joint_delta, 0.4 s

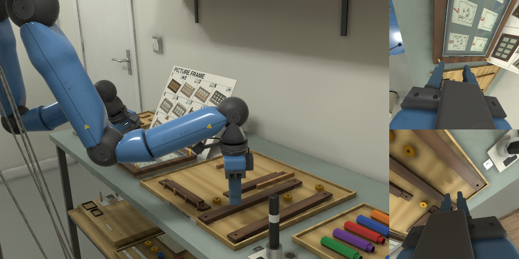R joints 36 15 96 0 -110 -1, 435 -472 935, 0 0 -100, -57 -82 0, 17. L joints -44 -4 117 -16 -94 129, 400 -8 946, 42 -2 -91, 91 -2 42, 47. Torso joints 761. Base. Camera -209 -1311 1470, 51 80 -31, 83 -55 -5

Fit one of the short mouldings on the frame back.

R500500499500500500500 L452635356541433557497 B500500500
